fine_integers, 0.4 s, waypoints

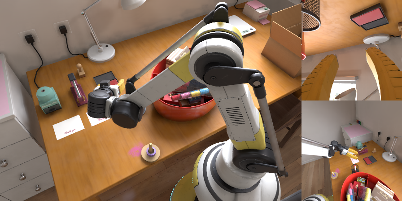R 588 -196 921, 22 -82 -52, 95 31 -10, 55. Camera 244 378 1617, 18 -59 -78, -96 -29 0
58775,-19589,92057,12652,18494,-8194,5457

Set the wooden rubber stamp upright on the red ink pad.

71795,-26359,89806,10109,22112,-5405,5405
